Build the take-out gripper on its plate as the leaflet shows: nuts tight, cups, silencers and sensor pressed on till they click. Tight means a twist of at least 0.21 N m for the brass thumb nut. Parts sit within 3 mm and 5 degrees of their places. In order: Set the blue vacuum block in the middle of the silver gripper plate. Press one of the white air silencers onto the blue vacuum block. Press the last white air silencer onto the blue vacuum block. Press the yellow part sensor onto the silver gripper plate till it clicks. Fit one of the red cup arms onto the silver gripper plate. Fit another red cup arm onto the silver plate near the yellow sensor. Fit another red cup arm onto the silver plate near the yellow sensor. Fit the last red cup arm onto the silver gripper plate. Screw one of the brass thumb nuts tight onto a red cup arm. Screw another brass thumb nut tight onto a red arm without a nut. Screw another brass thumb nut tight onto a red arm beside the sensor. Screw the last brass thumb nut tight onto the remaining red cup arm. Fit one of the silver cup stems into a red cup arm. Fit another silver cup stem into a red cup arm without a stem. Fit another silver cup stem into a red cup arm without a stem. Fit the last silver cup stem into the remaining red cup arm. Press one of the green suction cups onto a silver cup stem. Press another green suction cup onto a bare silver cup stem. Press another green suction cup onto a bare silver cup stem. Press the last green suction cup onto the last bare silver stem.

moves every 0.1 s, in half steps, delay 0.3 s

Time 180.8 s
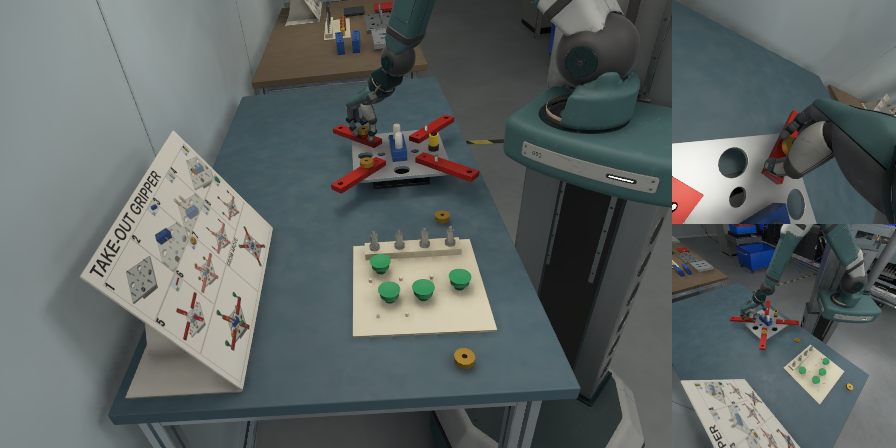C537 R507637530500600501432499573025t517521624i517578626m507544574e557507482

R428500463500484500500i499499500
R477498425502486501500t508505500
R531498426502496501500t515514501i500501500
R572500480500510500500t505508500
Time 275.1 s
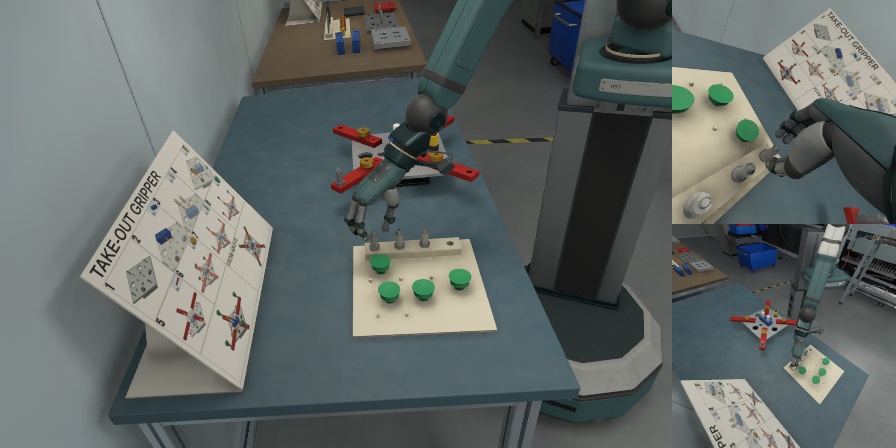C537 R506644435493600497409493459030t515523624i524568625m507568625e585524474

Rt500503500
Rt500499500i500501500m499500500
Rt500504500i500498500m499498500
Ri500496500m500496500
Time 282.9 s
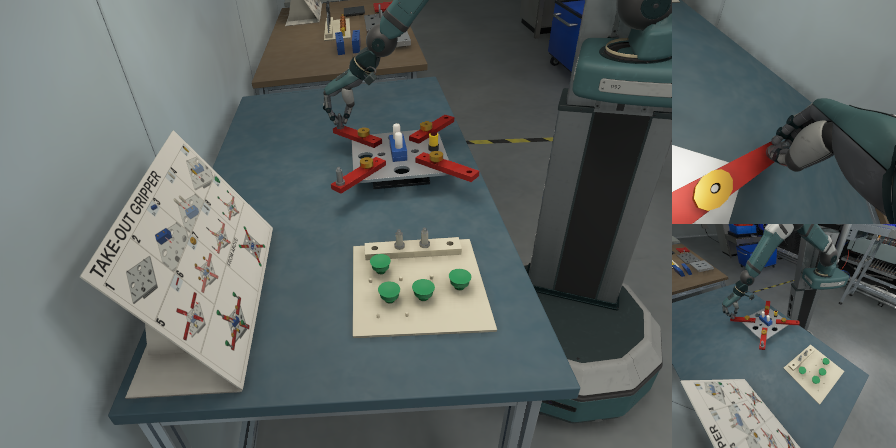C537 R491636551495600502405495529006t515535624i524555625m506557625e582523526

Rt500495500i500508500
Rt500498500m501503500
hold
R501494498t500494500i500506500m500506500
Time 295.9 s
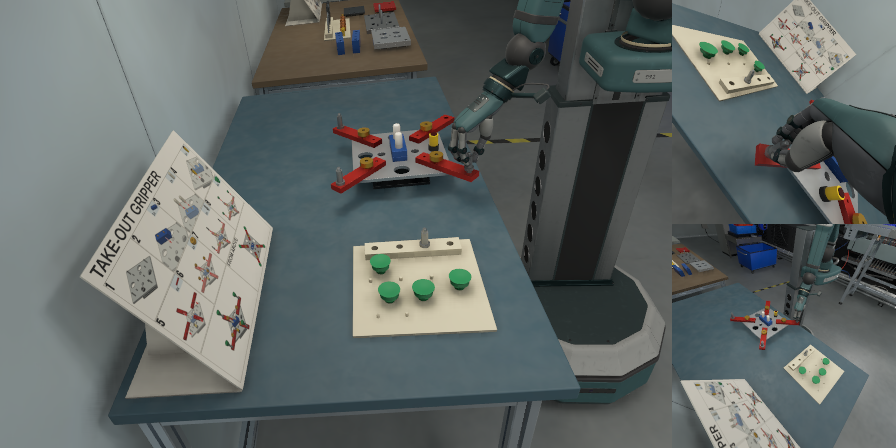C537 R562634479497600497404496472005t515535624i524556625m507556625e617499501

R500500500
Rt501512496i499496498m499492496
hold
hold
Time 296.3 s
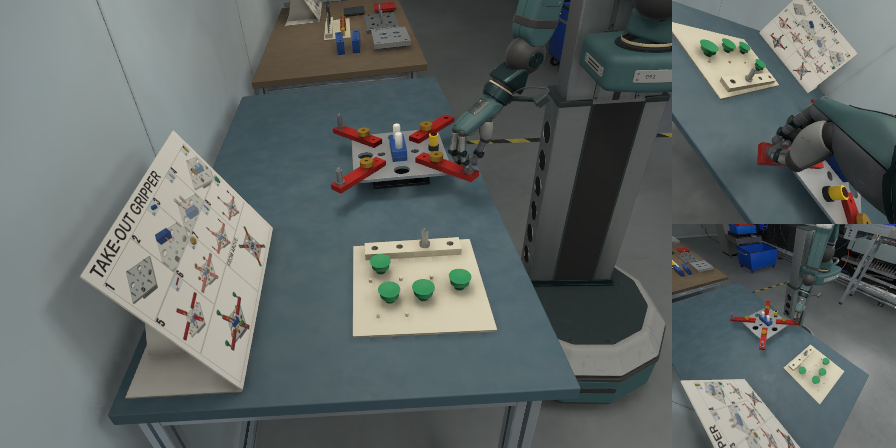C537 R562636479497600497404496472005t515535624i524556625m507556625e615500501

hold
hold
Rt501511496
Rt500505498i500498499m500496498
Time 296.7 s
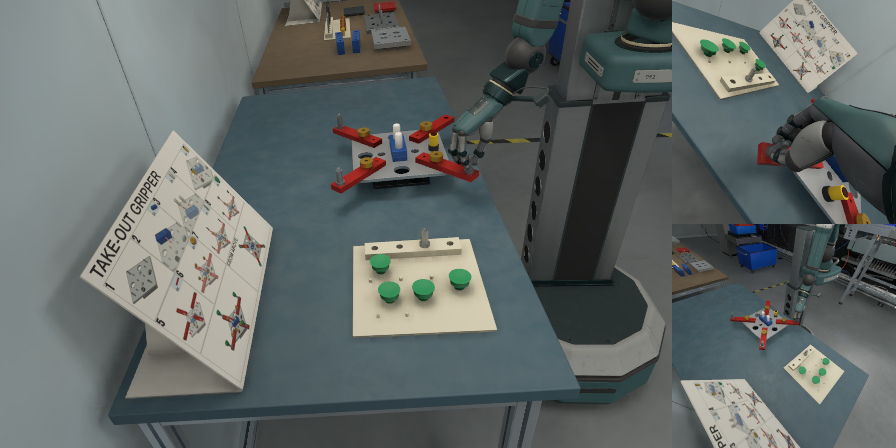C537 R562636479497600497404496472005t515535624i524556625m506555625e616500501

Rt500499500i500501500m500501500
Rt500498500i500502500m500503500
R500498500t500496500i500505500m500505500
Rt500494500i500507500m500509500
Rt500494500i500507500
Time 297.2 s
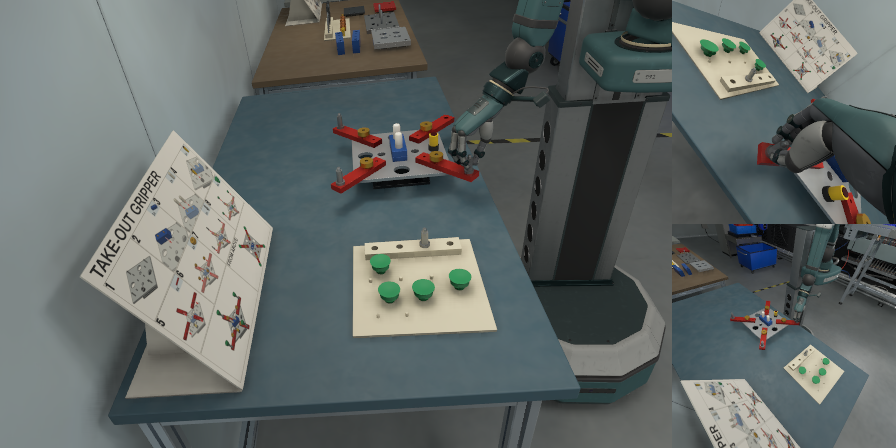C537 R562636479497600497404496472008t515534624i524557625m507556625e616500501

Rt500498501i500504501
Ri500502501
hold
hold
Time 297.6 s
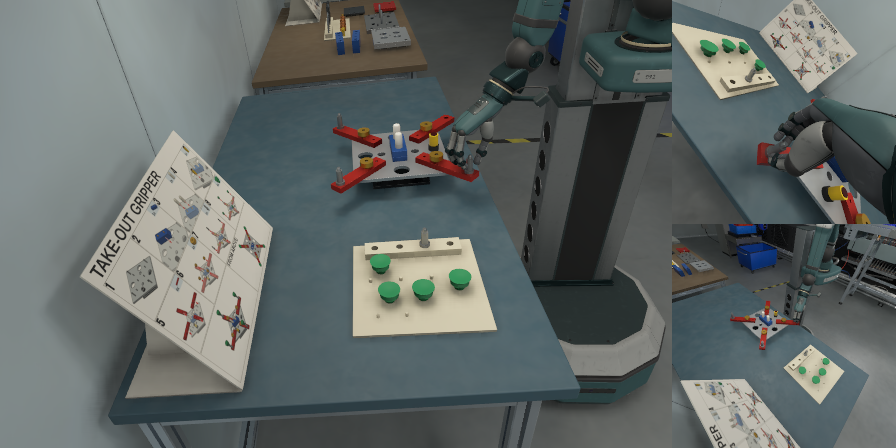C537 R562635479497600497404496472021t515528624i524564625m507565625e616500501

hold
R493470489500498500500t500494500i500506500m500506500
R484444478500494500500t500491500i500509500m500509500
R467448453501490503500
R454474431501486503500
R444490417500486500500m500501500
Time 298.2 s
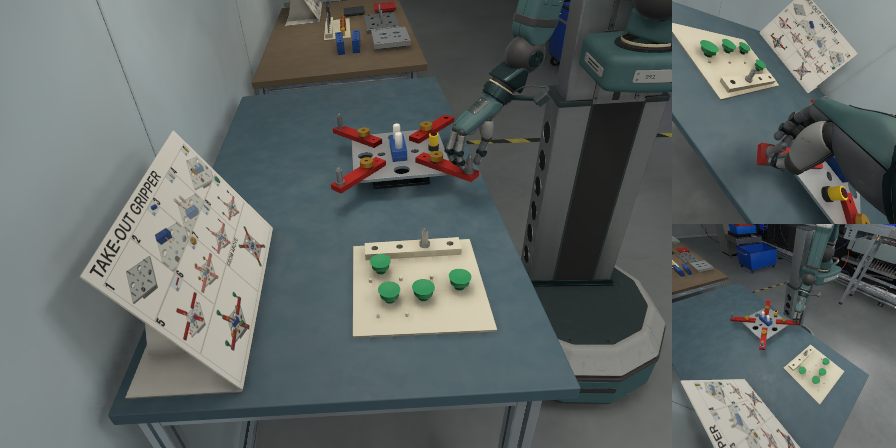C537 R561634478497600497404496472024t515528625i524566626m507567625e617499501

R444496417499486502500
R446498418499486502500
R446506416499488502500
R446514416499488502500
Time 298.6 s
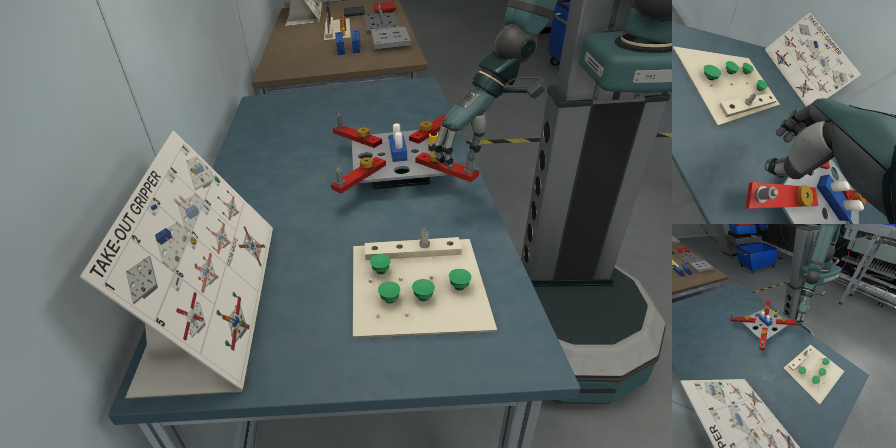C537 R552626466497600497407496464039t515520625i524574626m507574625e620498498

R446520418499488504500
R449524421499490504500
R452532429499492504500
R468546451
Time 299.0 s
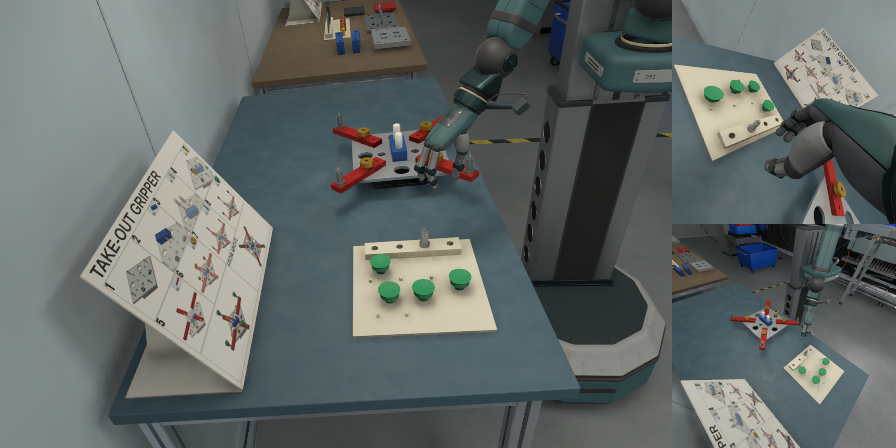C537 R541628449496600497411495455040t515520625i524574626m507574625e614505490

R485554476499498502500
R498538493
hold
hold
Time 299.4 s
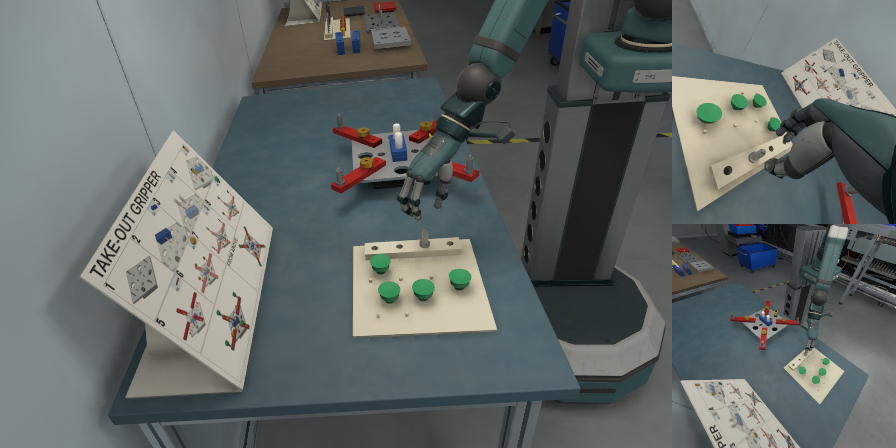C537 R531634435495600497414494450040t515520625i524574626m507574625e606516483

hold
hold
R500520500t500506500i500494500m500495500
R501540503499500502500
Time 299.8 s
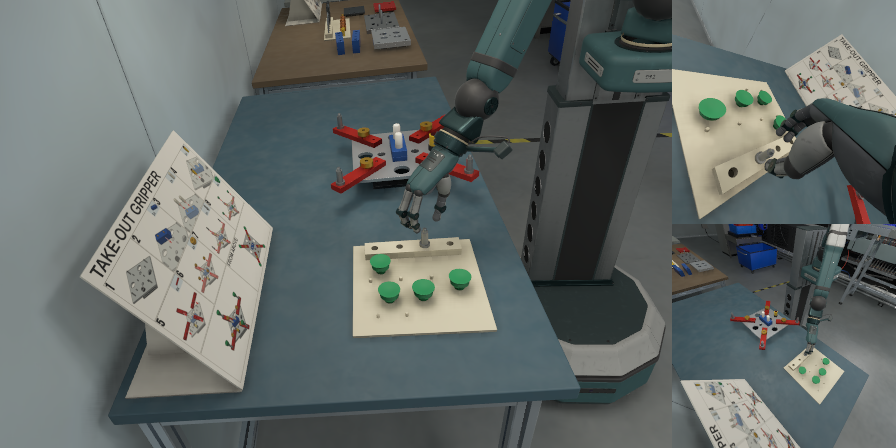C537 R531639434494600497414493450040t515520625i524574626m507574625e604520481

R501546503t500506500i500494500m500495500
R500536500t500505500i500495500m500495500
R500520500m500495500
Rt500505498i499496499m500498499
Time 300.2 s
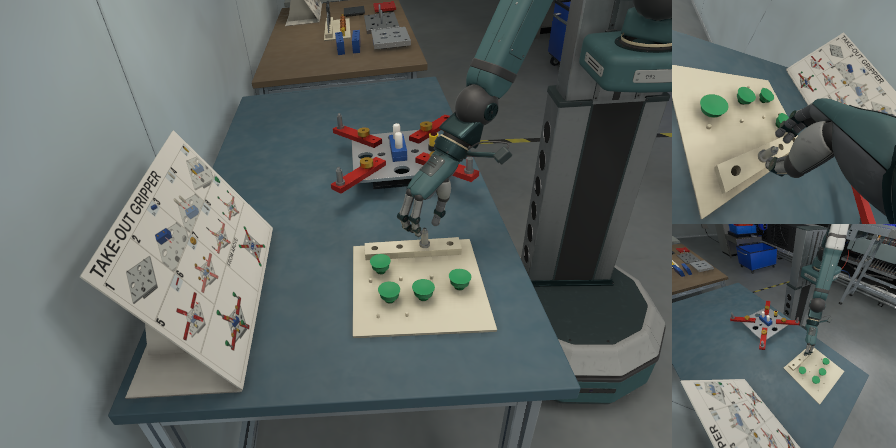C537 R531643434494600497414493450032t515524625i524570626m507571625e603522480

Rt500501500i500499500m500499500
Rm500499500
Rt500502500i500496500m500496500
Rt500504500i500494500m500495500
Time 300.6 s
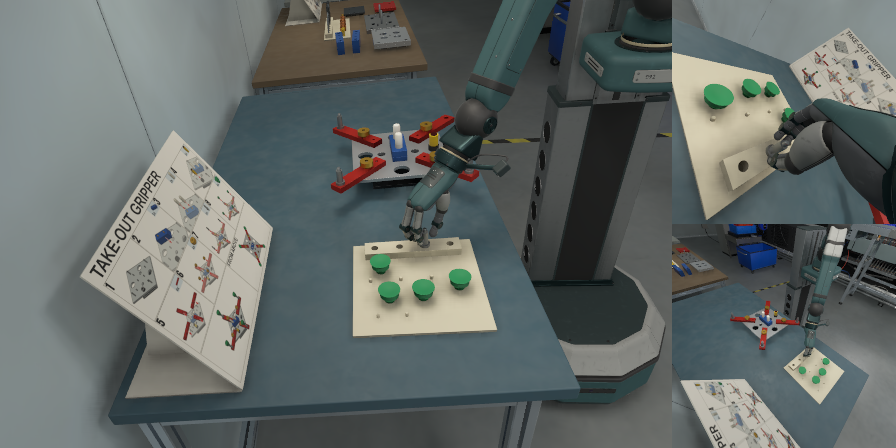C537 R531648434493600496414493450020t515530624i524564625m507566625e601526479

Rt500505500i500494500m500496500
Rt500504500i500495500m500496500
Rt500504500i500496500m500495500
Rt500504500
Rt500503499i499497499m500500499
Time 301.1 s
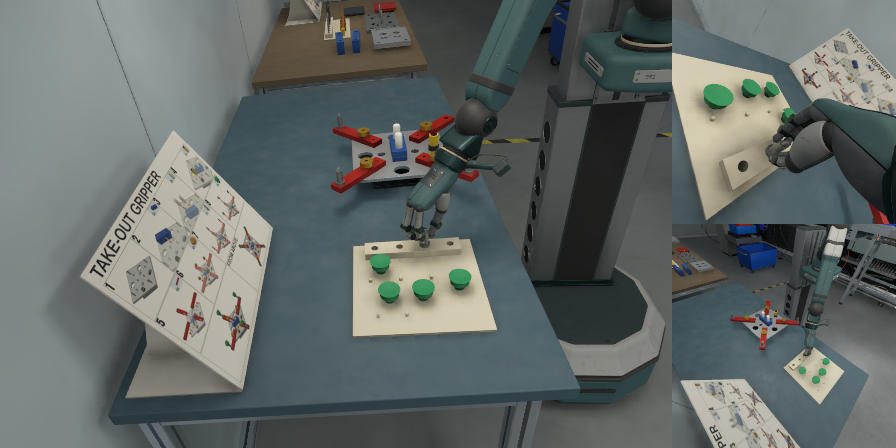C537 R531648434493600496414493450013t515533624i524559626m507561625e601526479

Rt501509497i499495498m500498498
Rt502514495i498492497m499495497
Rt501512496i499494498m499495498
Rt501512496i498493497m499494498
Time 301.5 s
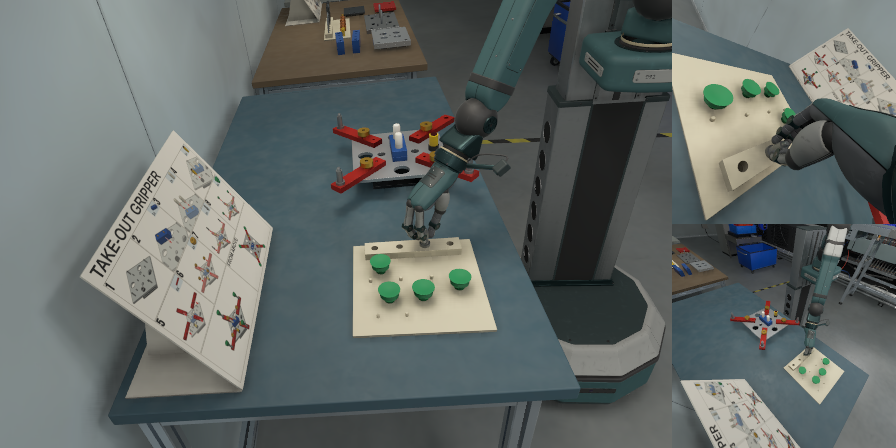C537 R531648434493600496414492450008t515535625i524557626m507558625e601526479

Ri498492497m500495498
Rt502512496
R500494500t502513496m500495498
R502466501
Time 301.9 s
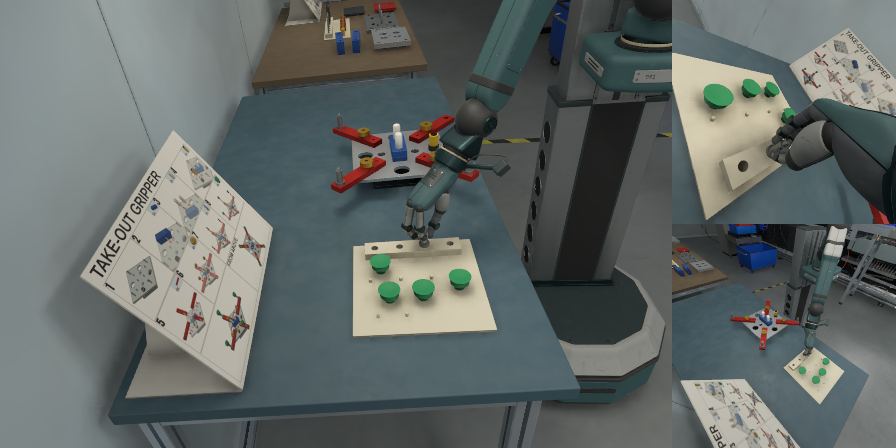C537 R531648434493600496414493450005t515537624i524556625m506558624e601526479

R502436505t502514495
R509420524500504500500i498491497m500494498
R514420547500506500500t502515495
R519436574500510500500t502515494m500493497
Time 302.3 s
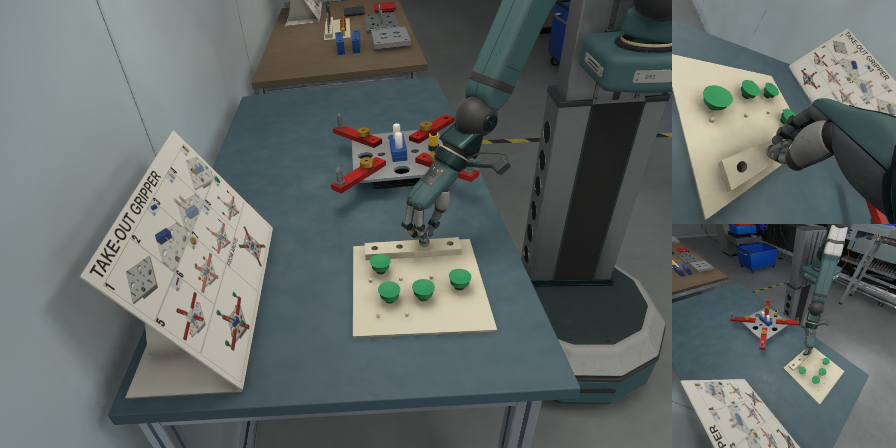C537 R531646434493600496414492450005t515537624i524556625m506557624e602524480

R524454591501512498500
R527466600501514498500t502515495
R527466602503516499500t502514495m500494497
R528466605502516501500
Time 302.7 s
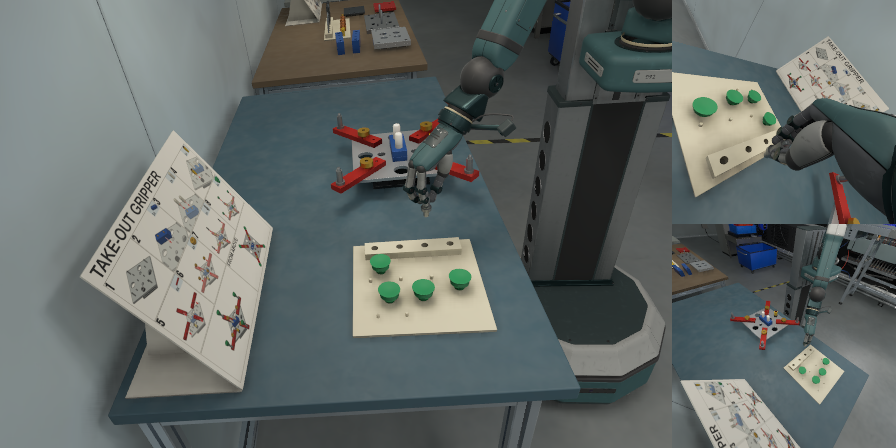C537 R534630443493600496412492453005t515537624i524556626m506557625e609511487

R528466605502516501500
R526468604503518499500t502514495
R523470605503520499500
R523476607503520499500
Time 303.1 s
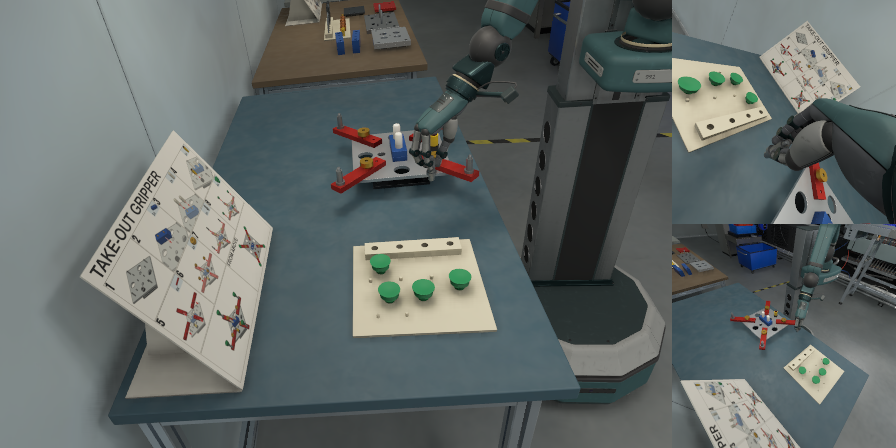C537 R539623464492600498407492463005t515537624i524556626m506557625e616501498

R521482611503522499500
R519492612502524501500
R516502613502524501500
R516512613503524499500
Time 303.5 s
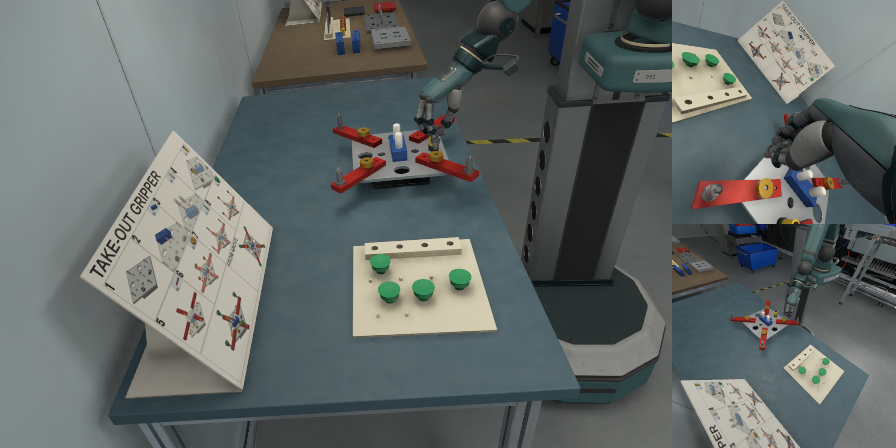C537 R545616485492600499403492476005t515537624i524556626m507557625e624494507

R516516615503526499500
R518518614502526501500
R525520612502526501500
R532522612503526499500
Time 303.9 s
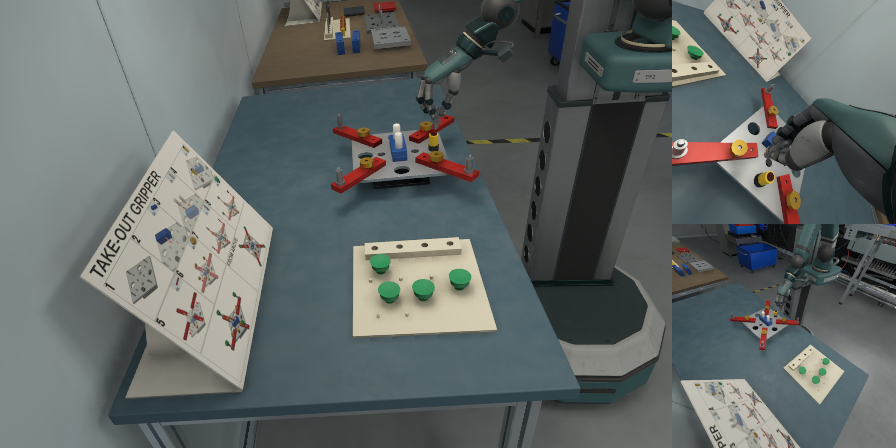C537 R549616507492600501401492493005t515537624i524556626m507557625e628491515

R535520609503526499500
R540520607503526499500
R544522601502526501500
R537536578502520501500
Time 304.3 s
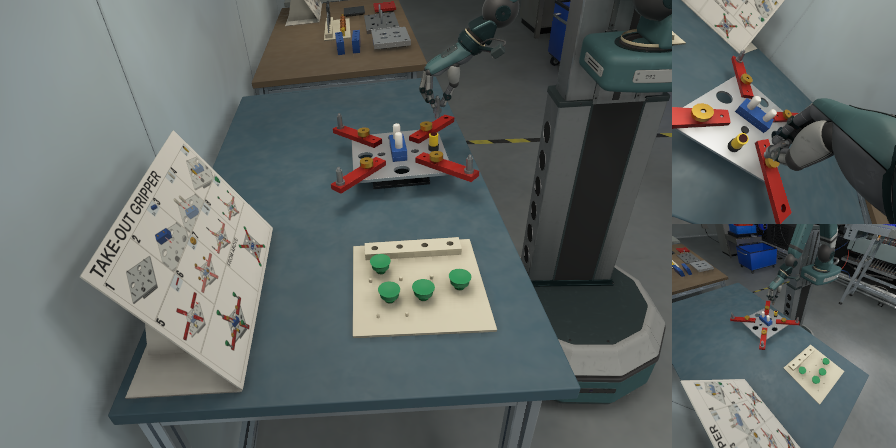C537 R553620529492600503401492511005t515537624i524556626m507557625e627492522

R523546550502512501500
R511536525
R504514512
hold
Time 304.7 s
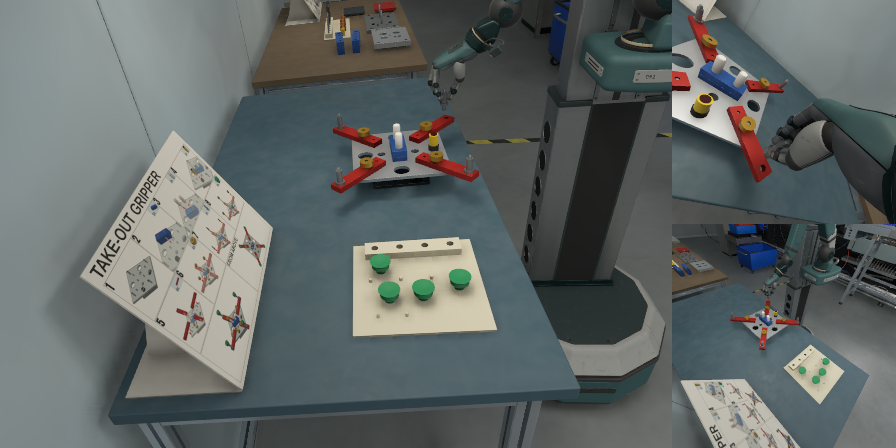C537 R561625547493600505404492528005t515537624i524556626m507557625e625494530

R501498503500500500500
R499500502
hold
hold
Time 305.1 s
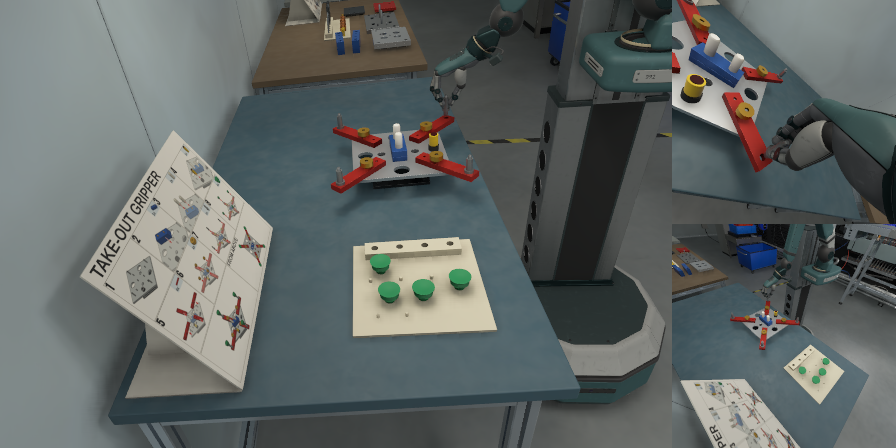C537 R562630550493600506405492530005t515537624i524556626m507557625e622496532

hold
R500502500
R501506498
R503510499
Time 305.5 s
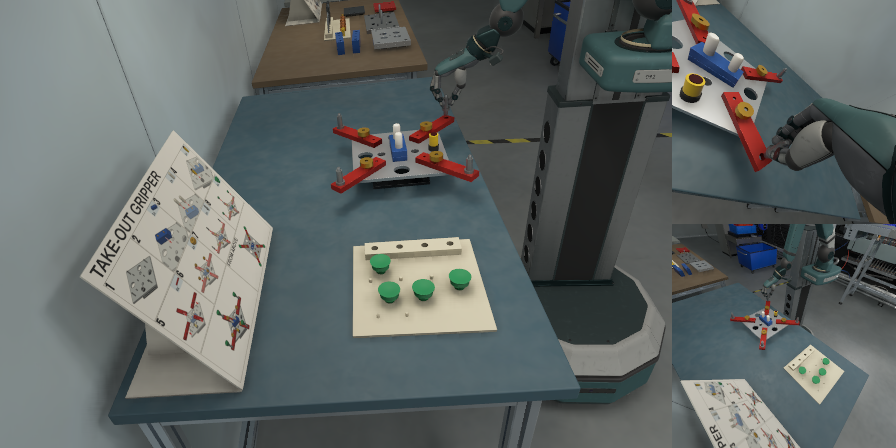C537 R562630550493600506405492530005t515537624i524556626m507557625e622496532

R503510499
hold
R500504500
R500504500
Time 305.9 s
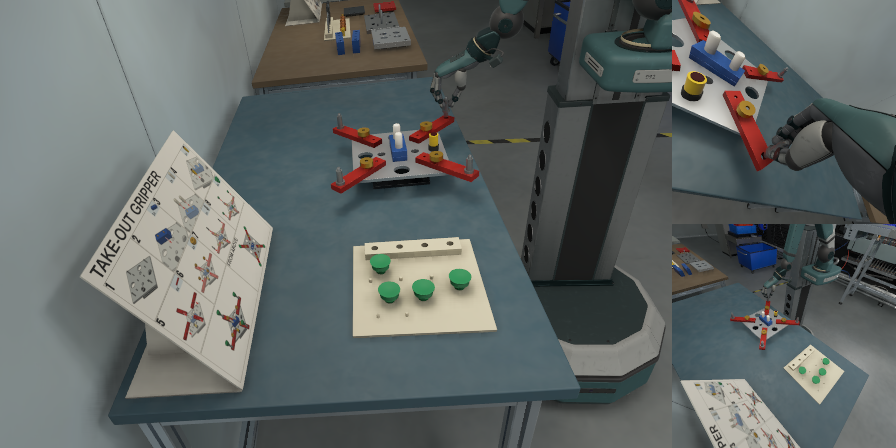C537 R563631550493600506405492530005t515537624i524556626m507557625e620497533

R500504500
R500504500
R500506500
R500510500
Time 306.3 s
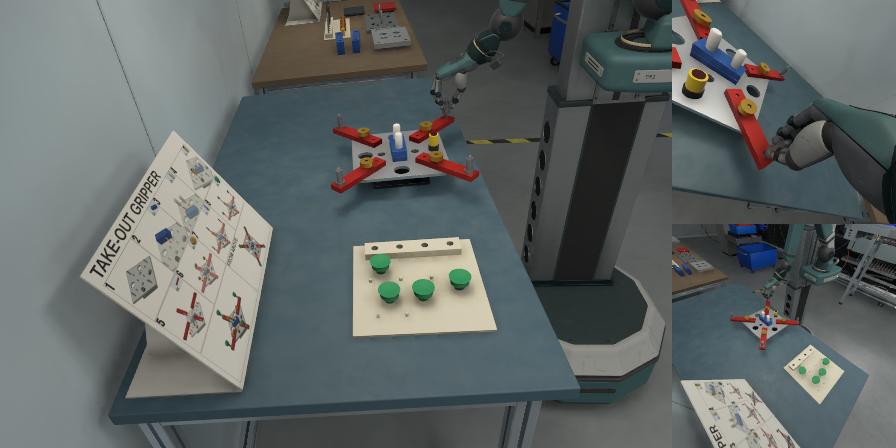C537 R563632550493600506405492530005t515537624i524556626m507557625e619498533

R500512500
R500510500
R500510500
R500510500
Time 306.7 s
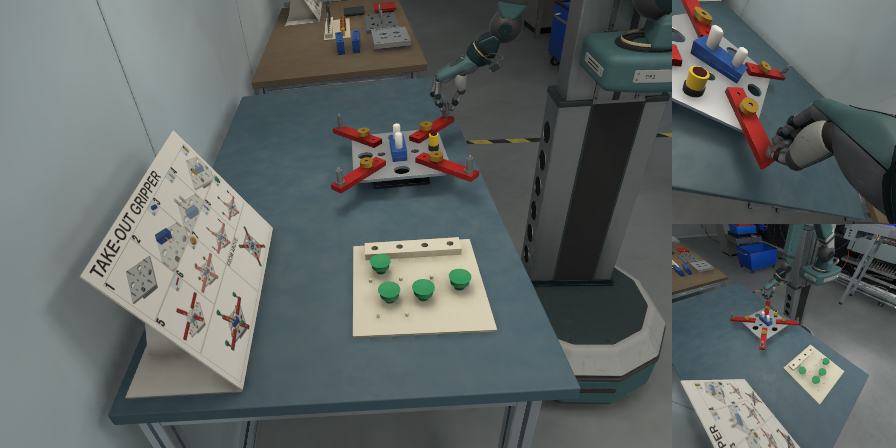C537 R563634550493600506405492530005t515537624i524556626m507557625e618499534

hold
R500500500
hold
hold
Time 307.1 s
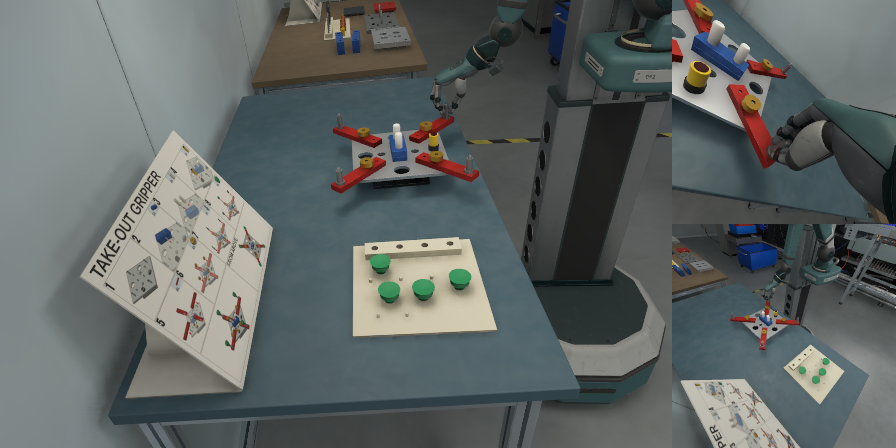C537 R563636550493600506405492530005t515537624i524555625m507557624e616500534

hold
hold
hold
Rt502511496i499493497m499496498
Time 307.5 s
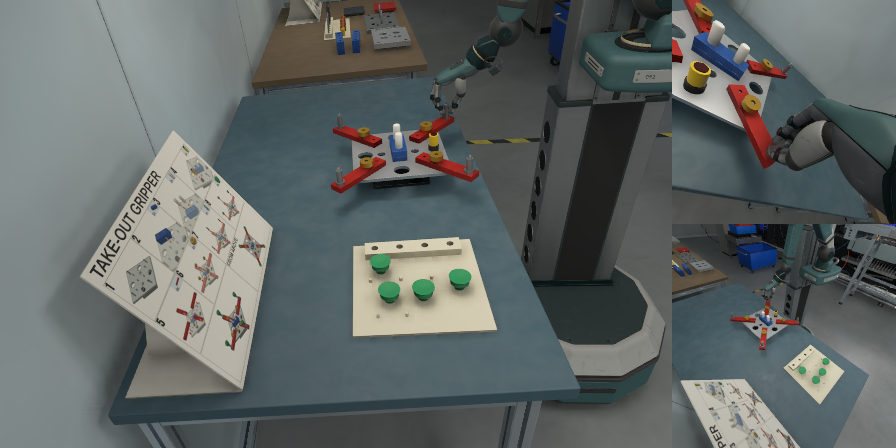C537 R563636550493600506405492530005t515537624i524556626m507557624e616500534

Rt501504499i500497499m500498499
R500500500t500499500i500501500m500501500
Rt500497500i500503500m501503500
Rt500496500i499505500m500505500
Rt500493500i499510500m500508500
Ri500508500
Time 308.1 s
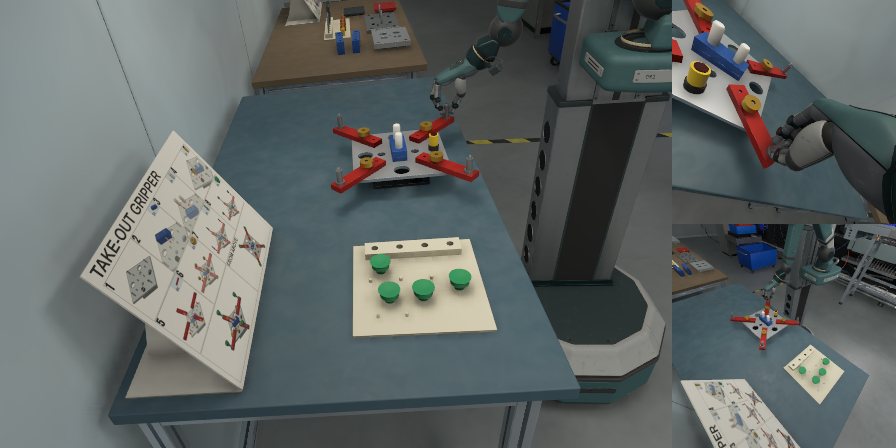C537 R563636550493600506405492530006t515535624i524556626m506558625e616500534

Rt500497500i500504500m500503501
hold
hold
hold
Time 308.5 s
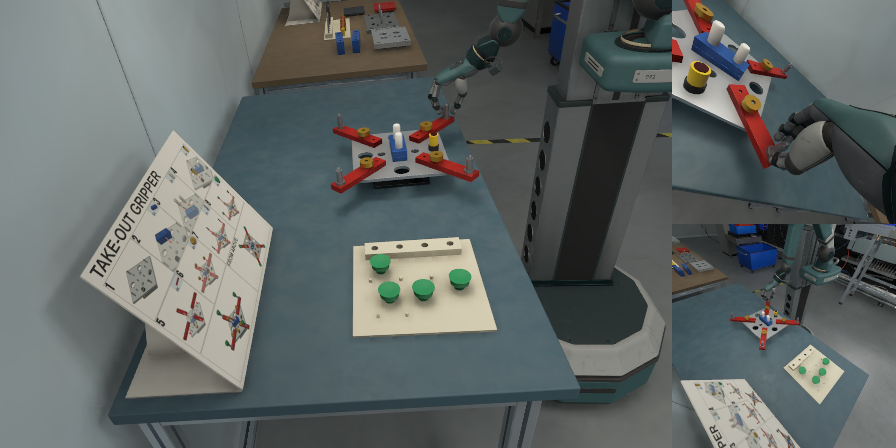C537 R563636550493600506405492530021t515529624i523565625m506565625e616500534

hold
R493470485500496500500t500489500i500511500m500511500
R484446467500490500500t500479500i500521500m500520500
R473456438499484497500m500518500
R464486414499478497500
R458502399499474497500
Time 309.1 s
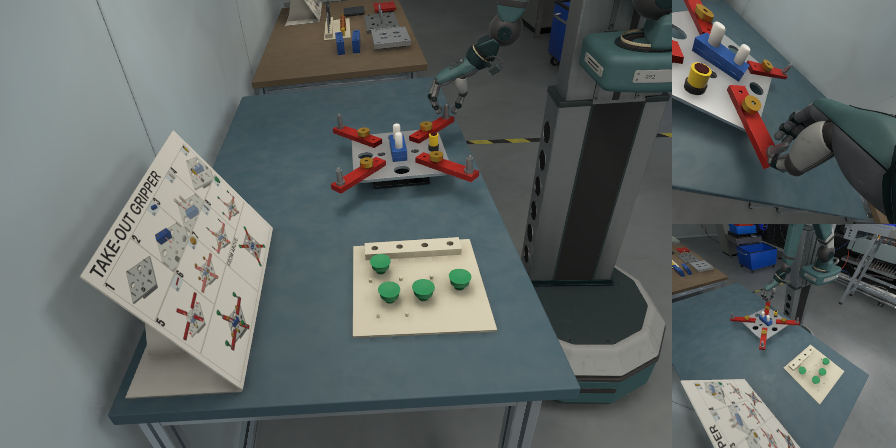C537 R562634549493600506405492529026t515526624i523567626m507568626e618499533

R463504392499472497500
R470502388498474499500
R477502389498474499500
R479504387499474497500
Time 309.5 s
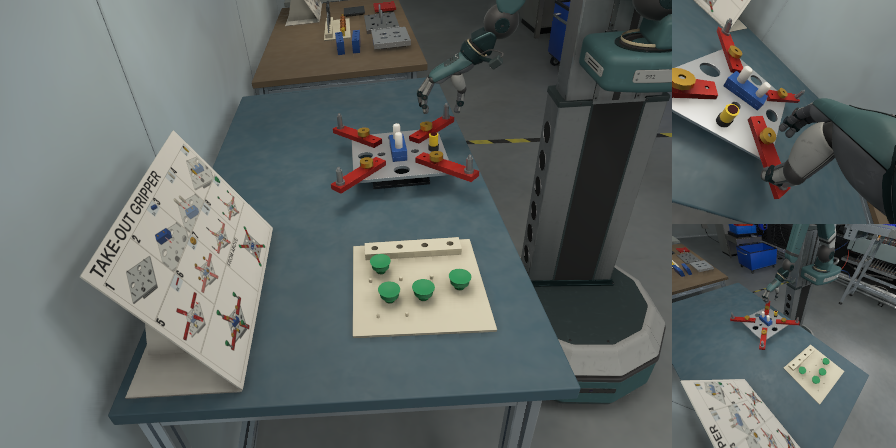C537 R555629534494600504401494514063t515508624i523586625m507586626e620496525

R484504387499474497500
R486504385498476499500
R482504386498476499500
R473506387499478497500
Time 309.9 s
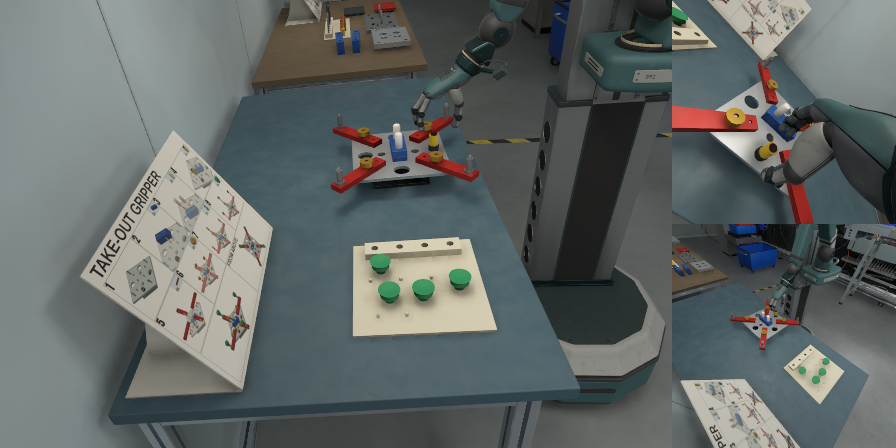C537 R550629512495600503400495495064t515507624i523586625m507586626e617497516

R463508390499480497500
R456510394498482499500
R450510398498484499500
R445510401499486497500
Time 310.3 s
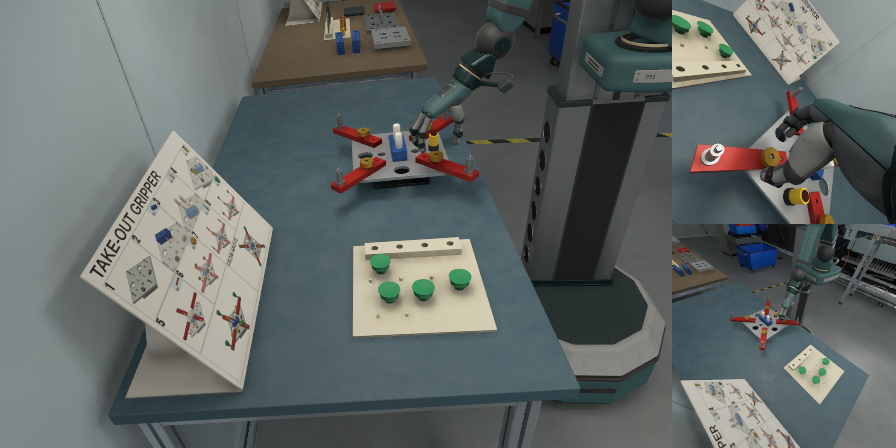C537 R546630490496600502403497478064t515507624i523586625m507586626e615500507

R442510402499486497500
R442510404498488499500
R443510407498488499500
R443510407498490499500
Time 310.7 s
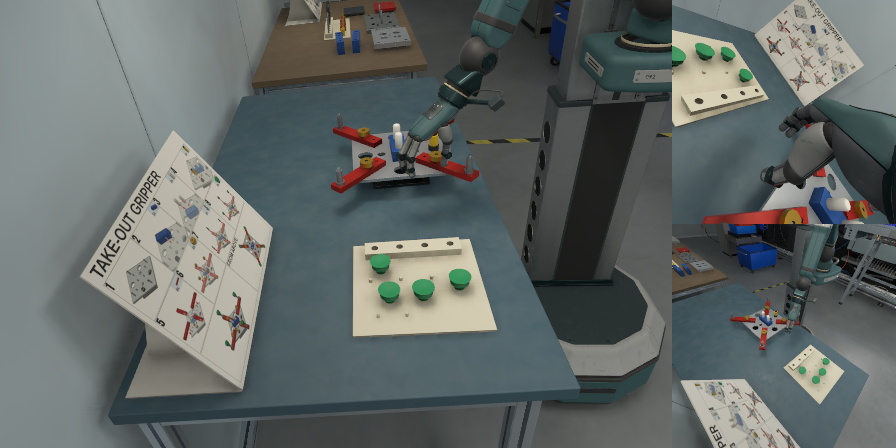C537 R536632469498600501406498467064t515507624i523586625m507586626e609506498

R443510407498490499500
R443510407500490500500
R443510407500490500500
R442512409498492499500
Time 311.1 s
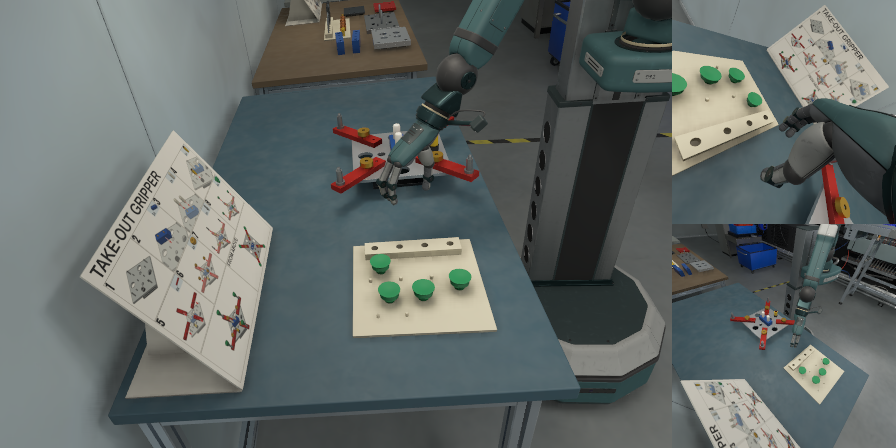C537 R524634450500600501409500459064t515507624i523586625m507586626e603516489

R445518414497494501500
R461538440497496501500
R481552468
R493540489
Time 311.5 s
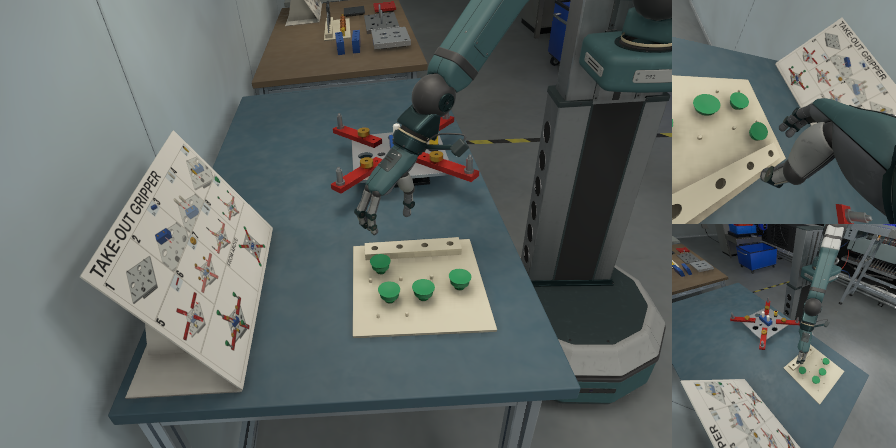C537 R512636431501600501412501453064t515507624i523586625m507586626e598530480

R497516497499500502500
hold
R501500503
hold
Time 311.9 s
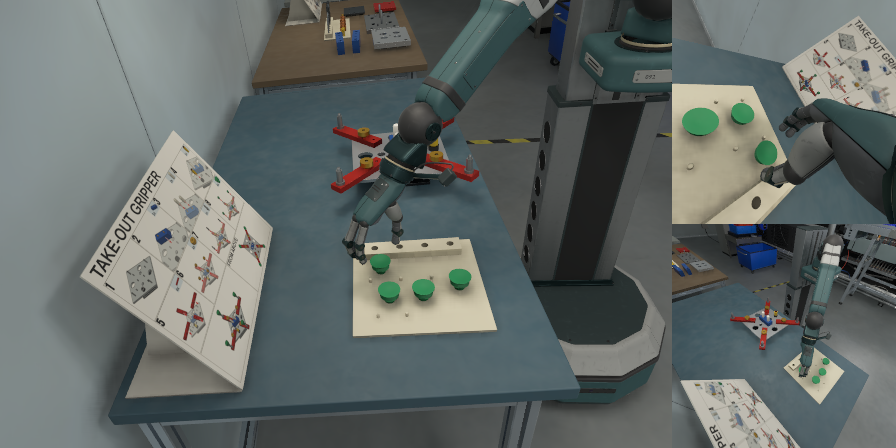C537 R507644422501600500413501451064t515507624i523586625m507586626e594544476

hold
hold
R503514499t501507501i500495500m500495500
R507530498
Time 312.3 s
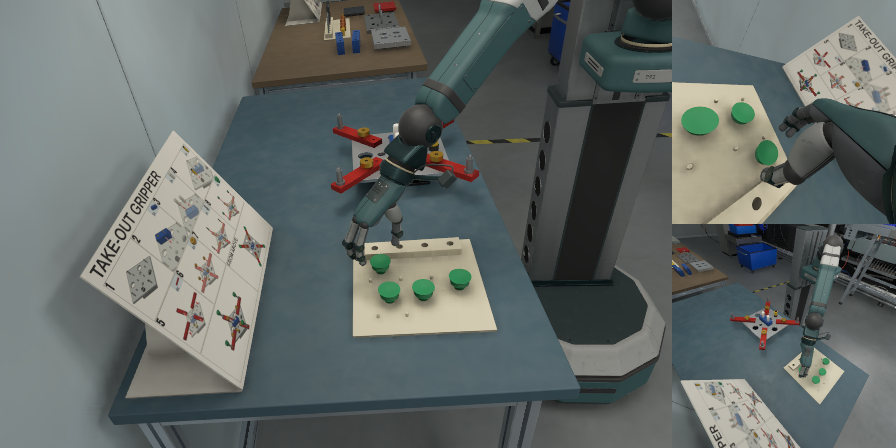C537 R507645422500600500413500451064t515507624i523586625m507586626e594544476

R507536498t500506500i500495500m500495500
R503528499t500504500i500495500m500496500
R500516500t500502500i500498500
Rt500507499i500496500m500495499
R500500500499500502500t500502500i500498500m500498500
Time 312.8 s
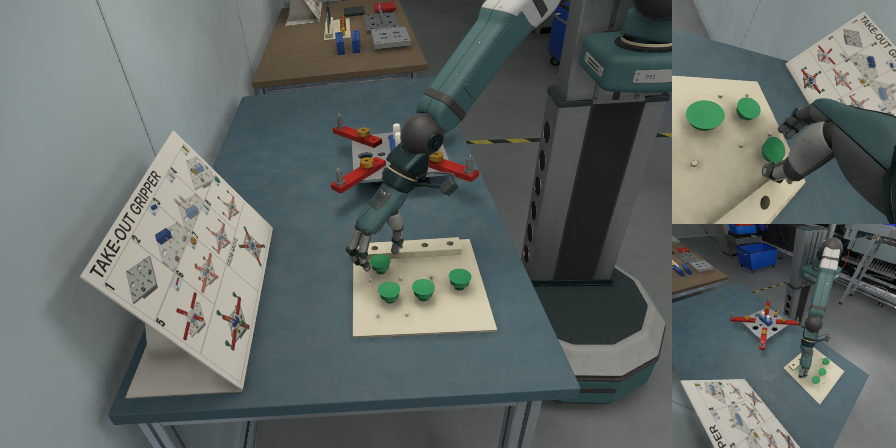C537 R508649422501600500413500451053t515514625i523581625m507581626e594546476

Rt500499500i500499500m500500499
Rt500497500m500501500
Rt500504500i500495500m500495500
Rt500505500m500496501
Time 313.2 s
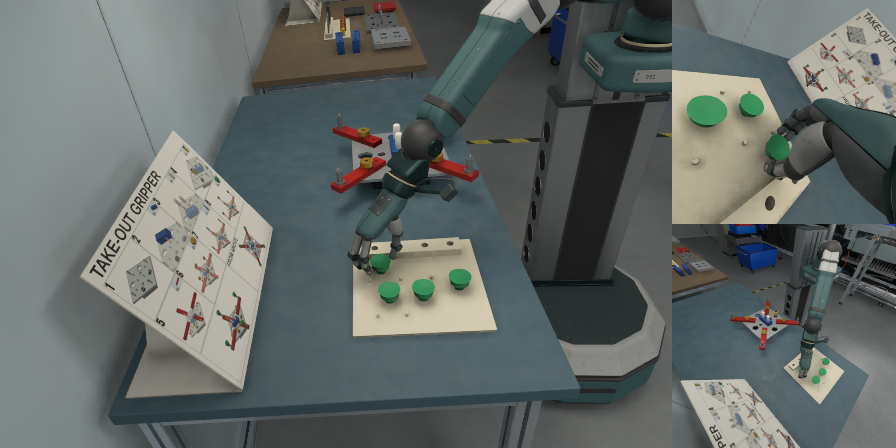C537 R508652422500600500413500451043t515519624i523577625m506576625e593548475

Ri500495500m500495500
Rt500504500i500495500m500495500
Rt500504500i500495500m500495500
Rt500499500i500497500m500495500
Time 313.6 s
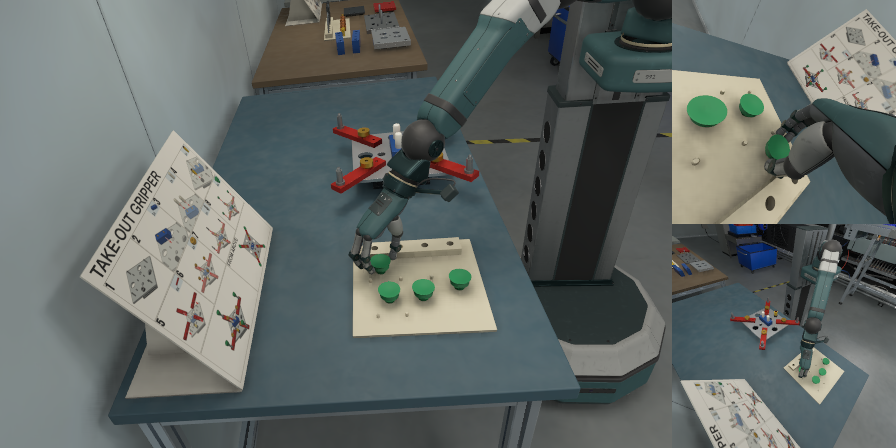C537 R508652422500600500413500451038t515520624i523573626m506573626e593548475

Rt500506499m500498499
Rt501513497i500495498m500496498
Rt501519495i499493498m500494497
Rt501517496
Ri499491498m499492497
